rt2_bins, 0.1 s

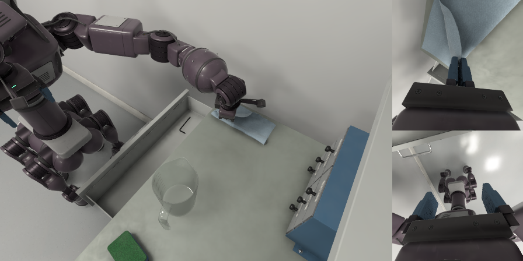R 523 -83 1136, 0 0 -100, 0 -100 0, 94. L 877 358 938, -11 31 -95, 32 -89 -33, 5. Camera 1100 -144 1565, -35 47 -81, 81 59 -1

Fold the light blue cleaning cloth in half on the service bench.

0 128 128 128 128 128 128 0 129 124 126 132 130 122 235
